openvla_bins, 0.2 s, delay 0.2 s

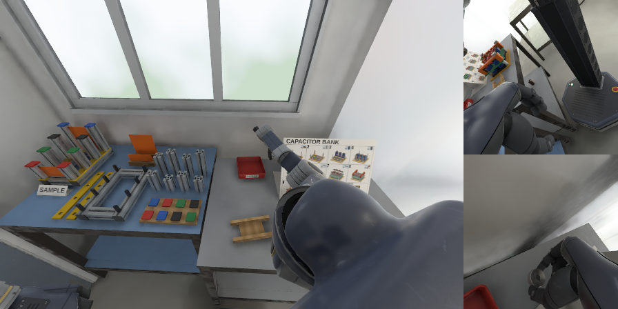R 248 15 914, 0 77 63, 87 -32 38, 14, tips 15 26 124, 15 65 125, 7 44 63, -10 41 56, -22 42 51. L -332 367 326, -1 78 63, -100 0 -1, 40, tips 15 -19 124, 24 -74 125, 6 -74 126, -10 -40 66, -21 -39 60. Base. Head -43 39. Camera 654, 0 -78 -63

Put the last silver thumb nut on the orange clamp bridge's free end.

98 119 109 130 114 116 1 128 128 128 128 128 128 128 128 128 128 128 128 128 128 128 128 128 128 128 128 128 106 128 128 128 128 128 128 128 128 128 128 128 128 128 128 128 128 128 128 128 128
